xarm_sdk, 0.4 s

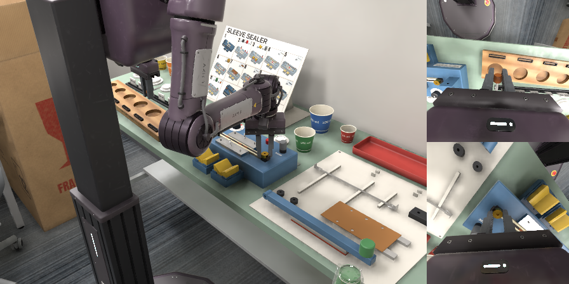R 329 -158 80, 0 0 -100, -69 72 0, 21. L 248 296 157, 0 0 -100, 5 100 0, 17. Base. Camera -479 -870 779, 56 65 -52, 73 -68 -6
right.set_servo_cartesian([329.1, -158.1, 80.0, -179.8, -0.2, -136.2])
right.set_gripper_position(160)
left.set_servo_cartesian([248.5, 296.0, 157.4, -179.7, -0.2, 176.9])
left.set_gripper_position(129)
base.move(0.0, 0.0, 0.0)

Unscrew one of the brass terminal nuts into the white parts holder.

right.set_servo_cartesian([328.3, -158.2, 80.6, -179.8, -0.3, -126.2])
right.set_gripper_position(0)
left.set_servo_cartesian([248.6, 295.8, 157.5, -179.7, -0.2, 176.9])
left.set_gripper_position(0)
